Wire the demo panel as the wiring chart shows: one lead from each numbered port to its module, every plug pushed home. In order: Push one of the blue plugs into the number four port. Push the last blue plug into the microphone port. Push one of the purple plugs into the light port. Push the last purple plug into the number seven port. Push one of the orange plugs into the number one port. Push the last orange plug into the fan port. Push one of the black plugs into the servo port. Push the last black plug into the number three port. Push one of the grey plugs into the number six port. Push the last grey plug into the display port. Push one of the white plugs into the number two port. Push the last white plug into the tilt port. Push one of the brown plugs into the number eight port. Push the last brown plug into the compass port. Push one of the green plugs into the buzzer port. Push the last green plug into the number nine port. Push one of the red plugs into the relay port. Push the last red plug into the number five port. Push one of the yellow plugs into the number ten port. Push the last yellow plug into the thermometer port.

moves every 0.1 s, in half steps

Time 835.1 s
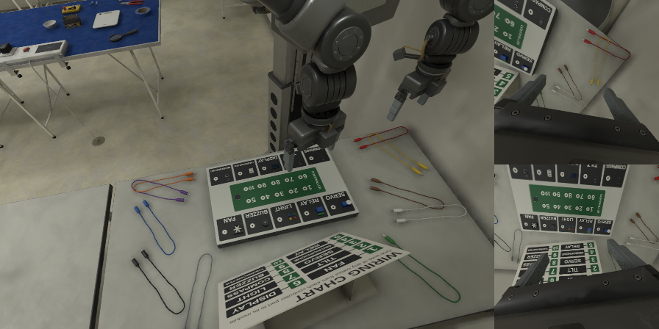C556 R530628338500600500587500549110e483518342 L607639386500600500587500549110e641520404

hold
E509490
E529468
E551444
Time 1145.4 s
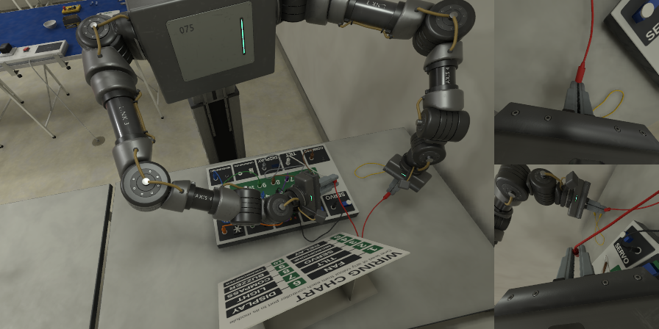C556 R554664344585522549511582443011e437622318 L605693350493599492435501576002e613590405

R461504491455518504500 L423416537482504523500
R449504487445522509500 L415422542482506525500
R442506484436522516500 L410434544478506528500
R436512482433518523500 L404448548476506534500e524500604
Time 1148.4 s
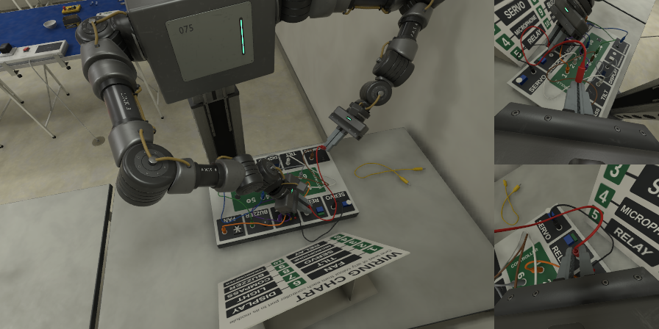C556 R538692333567573486480500402011e445606315 L553669376438565456442500582002e622593455

R499526502
R498530499
R498536499
R500526500
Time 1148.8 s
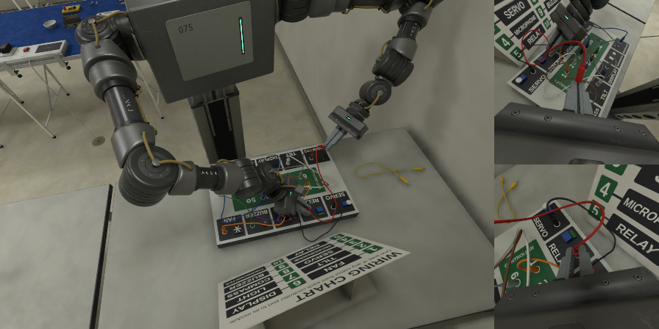C556 R538695333568572486480500402011e444609316 L553669376438565456442501582002e622593455

R500522500
R500514500
R500508500
R500504500
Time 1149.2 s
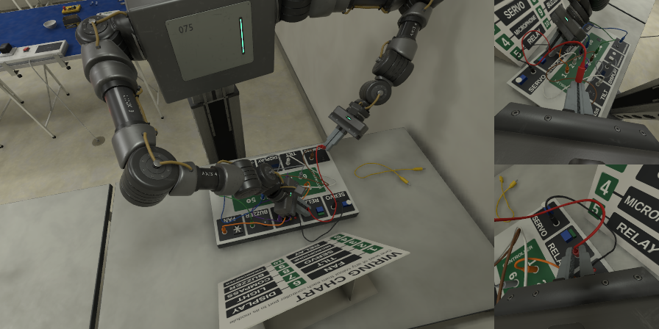C556 R538696333568572486480500402011e444610316 L553669376438565456442501582002e622593455

R500502500
hold
hold
R500502500502500501516
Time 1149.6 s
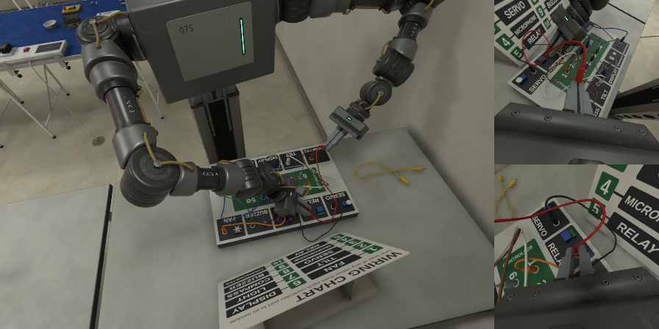C556 R538696333567573486480500402011e444609316 L553669376438565456442500582002e622593455

hold
hold
hold
hold
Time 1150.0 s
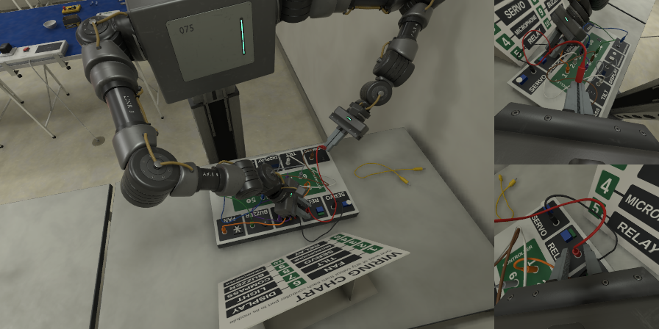C556 R538696333567573487480501402027e444610316 L553669376438565456442500582002e622593455

hold
R497496501
R493490502
R482478502500500504500
R470464505501500509500
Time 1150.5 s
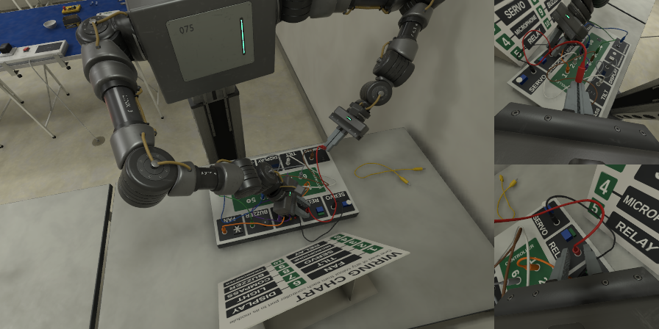C556 R536694334566574487480501402027e443608315 L553669376438565456442500582002e622593455

R460444510504500517500
R450424513508502524500e507404488
R451404511508504524500e508386490
R459392512509506516500e498386495
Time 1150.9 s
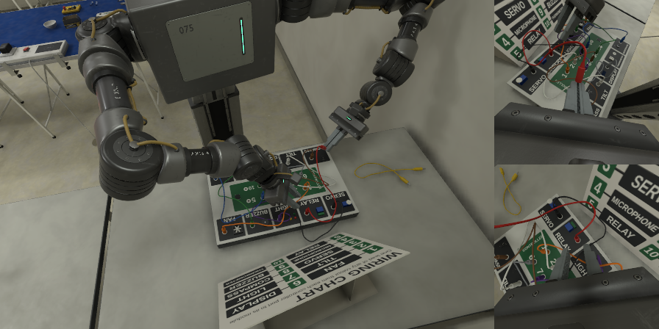C556 R527679336556582489478502402027e443590312 L553669376438565456442500582002e622593455

R473392524510508502500
R490402541512510481500
R505422564514512465500
R520444587516514455500
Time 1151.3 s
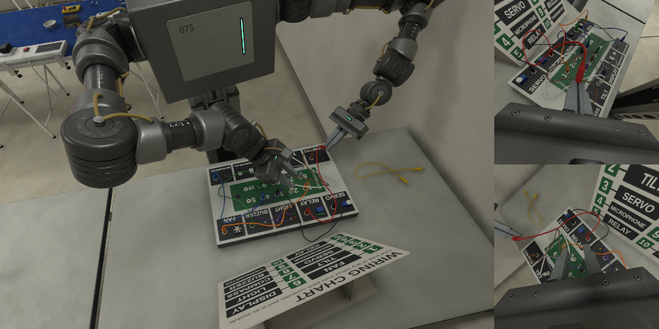C556 R524659344563577491472512405027e438579310 L553669376438565456442500582002e622593455

R532462605520512450500
R543478611522510449500
R547492604525508452500e470708527
R548512587526506456500e457734556
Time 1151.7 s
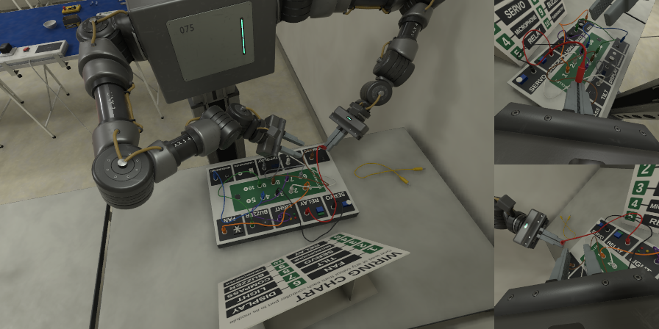C556 R532653366585552496474536410027e436607312 L553669376438565456442500582002e622593455

R544526562522504461500e458716580
R537536536516504470500
R530538518511504478500
R519534505505502487500
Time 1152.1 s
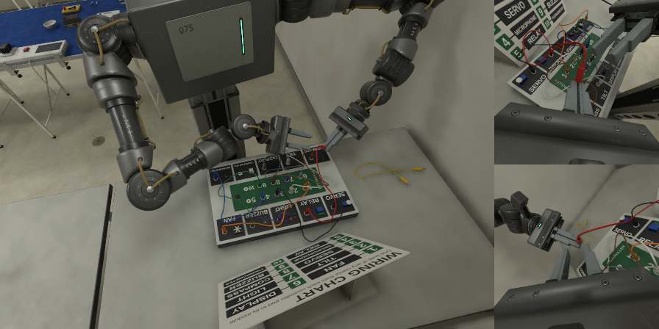C556 R540660375594534499481552417027e430639325 L553669376438565456442500582002e622592455

R511526500 L500500500
R503512497
hold
hold
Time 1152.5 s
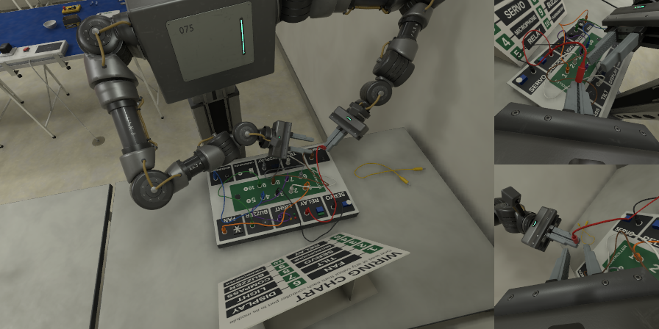C556 R542663375595531499482553417027e429643328 L553669376438565456442500582002e622593455

hold
R509500499
R520500497
R533500493
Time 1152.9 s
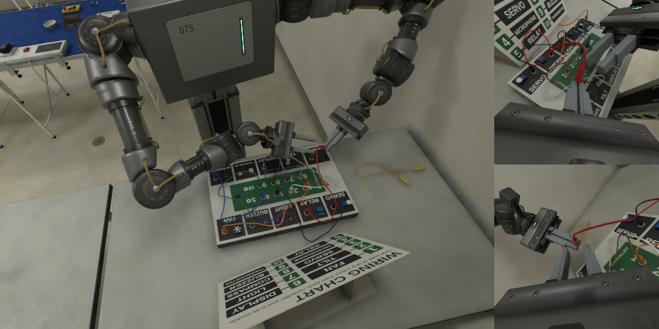C556 R544663375595531499482553417027e431642328 L553669376438565456442500582002e622593455

R540502492
R535500492
R526498495
R511500498
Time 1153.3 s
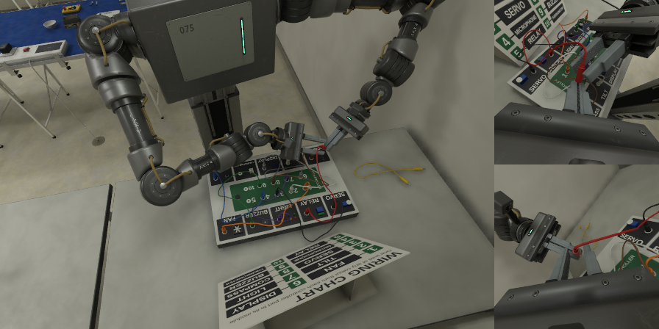C556 R551664374595531499482553417027e436641329 L553669376438565456442500582002e622592455

hold
hold
R500500500500500500473
R500500500
hold
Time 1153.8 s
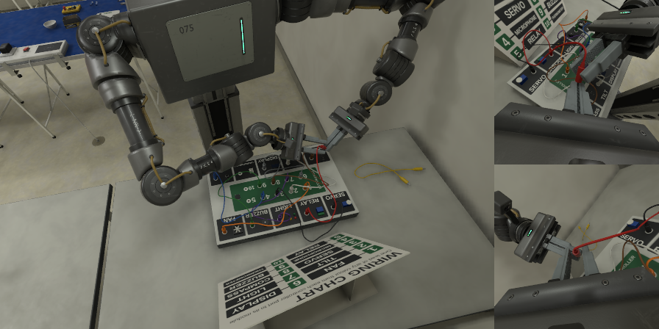C556 R551664374595531499482553417014e437641329 L553669376438565456442500582002e622593455

hold
hold
hold
L500500500500500500520
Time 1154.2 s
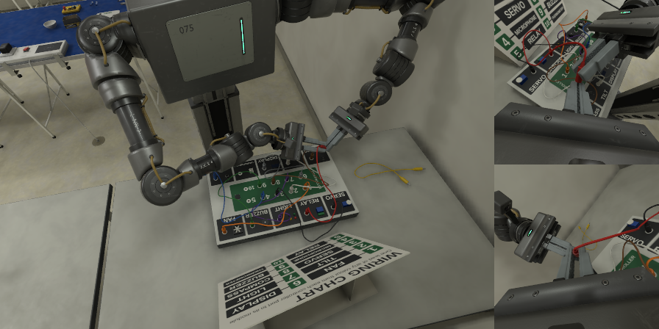C556 R551664374595531499482553417010e437641329 L553669376438565456442500582002e622593455

hold
hold
hold
L501498503
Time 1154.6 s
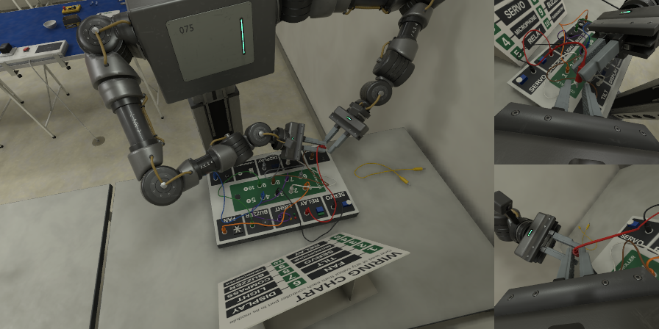C556 R551664374595531499482553417010e437641329 L553669376438565456442500582022e622593455

L505494504
L516488508500496500500
L531484510503492497500
R493500497497498501500 L548486510507482492500
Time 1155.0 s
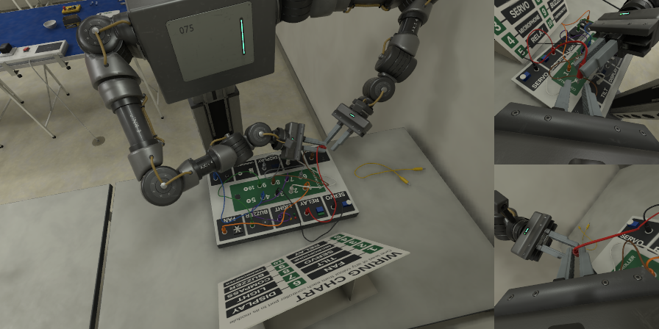C556 R551664374595531499482553417010e437641329 L557667377440566455440500580022e622591459

R478500489494492504500 L562490505511470487500
R457502479491484507500e467452453 L576498497517458483500
R432504465485474511500 L581508491522450481500
R409504454478464517500 L587514487525444480500
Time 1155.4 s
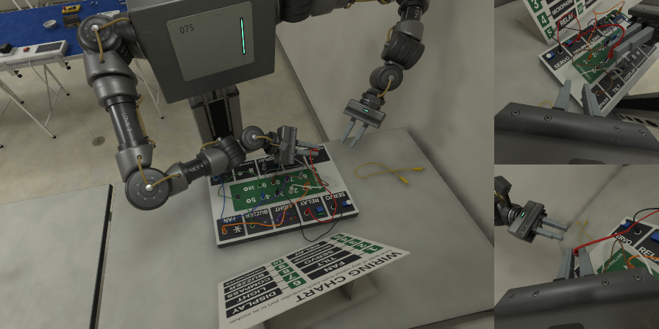C556 R543664369593536507489546412010e430632320 L572667378461577449420499560022e621589466

R391506445473454520500 L588518485528442483500
R379508440470448521500 L588522483531440486500
R375510436469446520500e409376452 L590528484532440489500e510486429
R375512436467446517500e418384468 L590534484533442492500
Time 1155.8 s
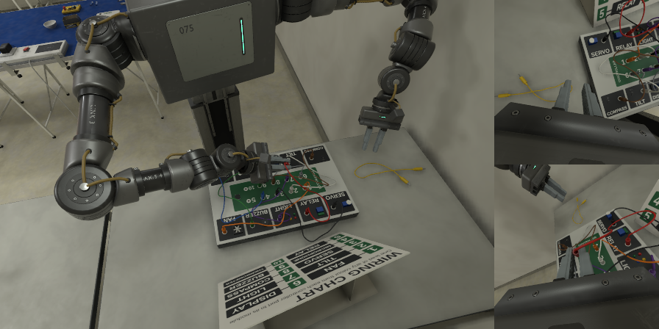C556 R519665357581551527516526405010e411608308 L590671374489589457402499522022e622587457

R373514435466442515500 L591540486534440494500
R378518439467444513500 L589546487535440499500
R381526441470446512500 L589550485533440502500
R397532449475452510500 L588552485532444506500
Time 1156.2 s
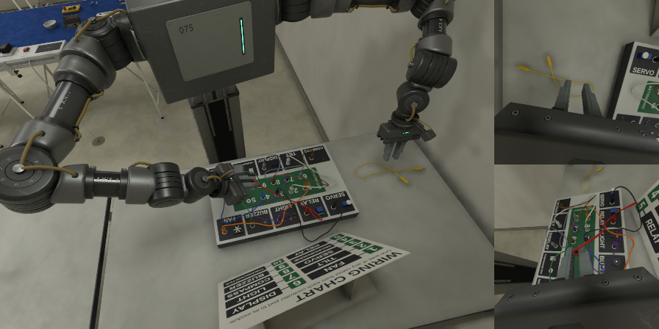C556 R493669345562566542550507414010e397591305 L609680371504598478402499479022e623586439

R420536458480462507500 L582556487529448509500
R445536470486474503500 L573556490524456509500
R468530483493486502500 L557552492519466507500
R483520493497494501500 L539544494511478504500
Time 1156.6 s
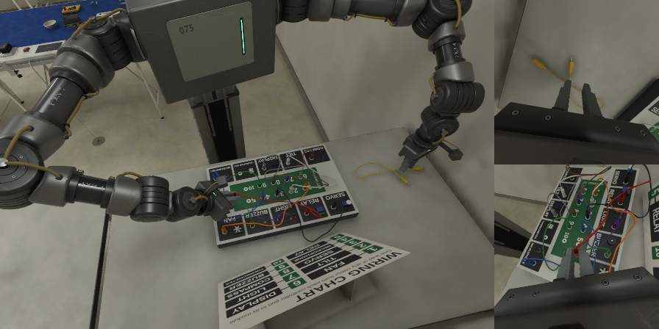C556 R481676338551572546566500425010e393588306 L624692369501600497414499449022e620591424

R492510499497498501500 L523532496506488502500
R497502501 L511518498502494501500
hold
hold
